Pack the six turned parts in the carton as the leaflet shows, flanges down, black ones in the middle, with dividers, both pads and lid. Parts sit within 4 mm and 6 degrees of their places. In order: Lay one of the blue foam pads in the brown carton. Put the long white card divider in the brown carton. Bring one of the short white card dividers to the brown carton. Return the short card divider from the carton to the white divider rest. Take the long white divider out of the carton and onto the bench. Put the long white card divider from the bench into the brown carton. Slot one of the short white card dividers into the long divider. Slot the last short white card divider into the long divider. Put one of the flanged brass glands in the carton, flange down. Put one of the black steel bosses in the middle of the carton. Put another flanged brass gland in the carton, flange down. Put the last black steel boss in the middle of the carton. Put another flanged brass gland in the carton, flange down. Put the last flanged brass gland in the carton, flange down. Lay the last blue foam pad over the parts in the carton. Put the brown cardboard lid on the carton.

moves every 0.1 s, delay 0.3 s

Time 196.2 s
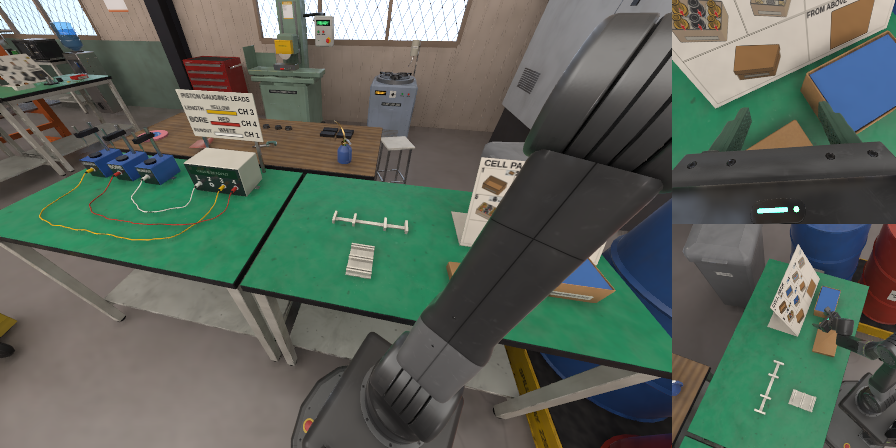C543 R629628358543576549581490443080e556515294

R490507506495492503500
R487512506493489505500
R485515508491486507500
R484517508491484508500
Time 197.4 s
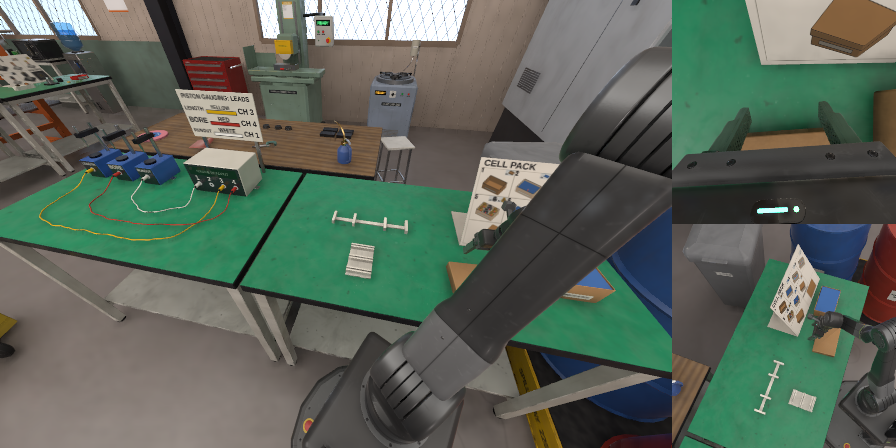C543 R615642366505592539599500486080e570520298

R498503499
R496509497
R495514495
R496517494
R498513492
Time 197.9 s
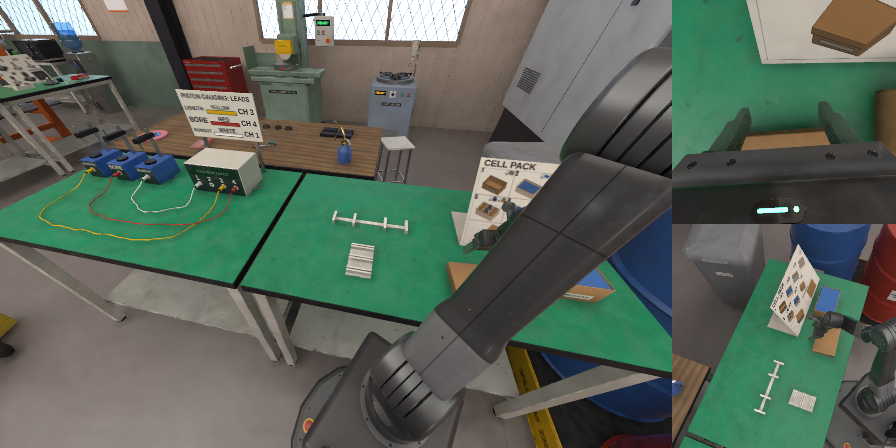C543 R614644365505592539599501486080e571520299

R498506489
R497501485
R496500481500501499500
R496500478499502499500
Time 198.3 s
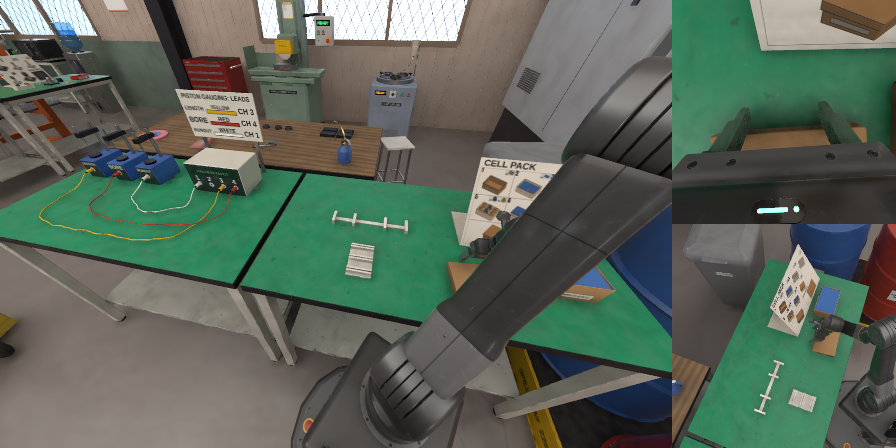C543 R613649361505592539599501486080e573522300

R495499476499502500500
R495499476500502500500
R496500476500502500500
R496500476500502500500
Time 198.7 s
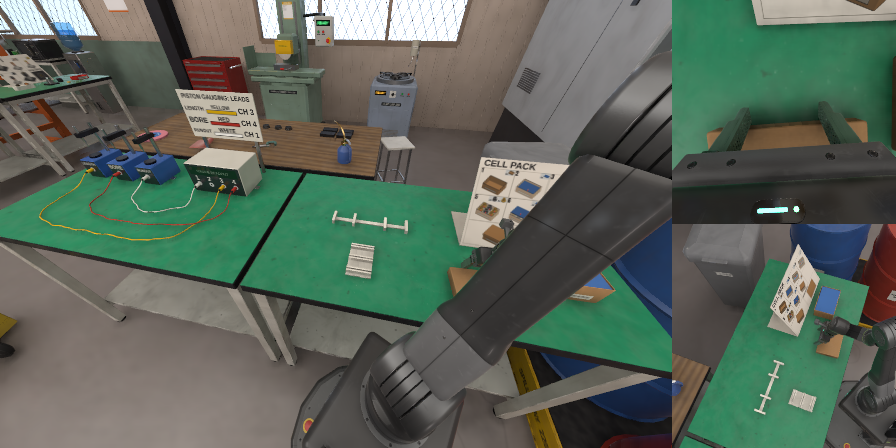C543 R612649354506592538599500484080e571520295

R496500477500502500500
R496500479
R496500482499501500500
R497500488
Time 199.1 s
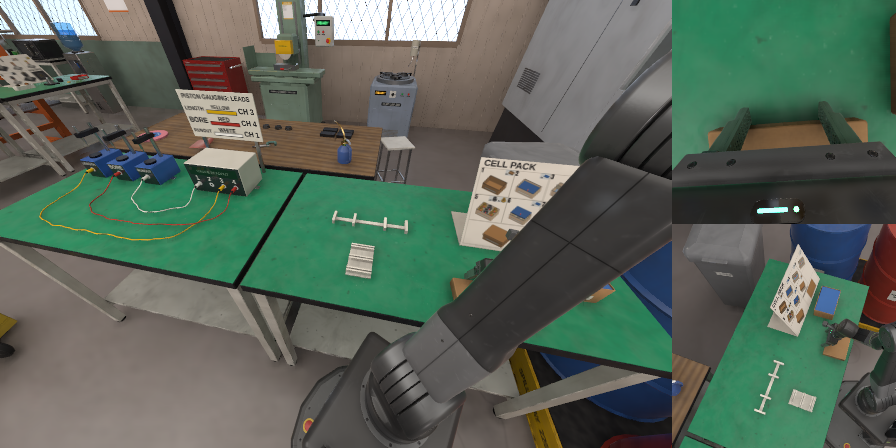C543 R610649343507592539598500482080e568518290

R499500495500501500500
hold
hold
R499500500
